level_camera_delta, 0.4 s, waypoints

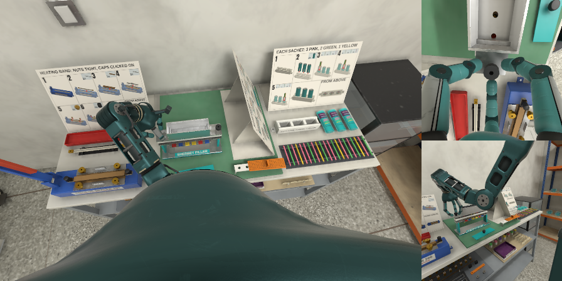R -212 659 383, 17 99 3, -30 8 -95, 34, tips 0 -25 152, 22 13 153, -22 13 152. Base. Head -7 62. Camera 824, 0 88 47, 100 0 0

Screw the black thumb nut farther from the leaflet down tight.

R501501500500495500487t500508500i494496500m505497500
